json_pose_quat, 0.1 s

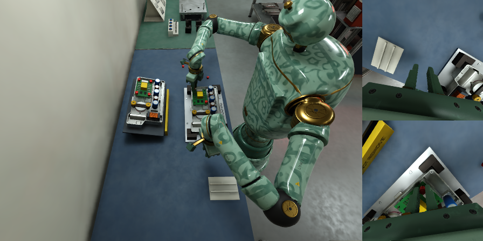R 438 -143 100, -1 1 -100, -50 -86 0, 14. L 403 270 135, 0 0 -100, 26 -96 0, 22. Base. Camera 504 557 819, 1 -55 -84, -100 0 -1
{"right": {"position": [0.438, -0.143, 0.100], "rotation": [0.001, -0.965, 0.260, 0.006], "gripper": 0.014}, "left": {"position": [0.403, 0.270, 0.135], "rotation": [0.002, -0.991, -0.133, 0.000], "gripper": 0.022}, "base": [0.000, 0.000, 0.000]}

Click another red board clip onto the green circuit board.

{"right": {"position": [0.438, -0.143, 0.095], "gripper": 0.006}}
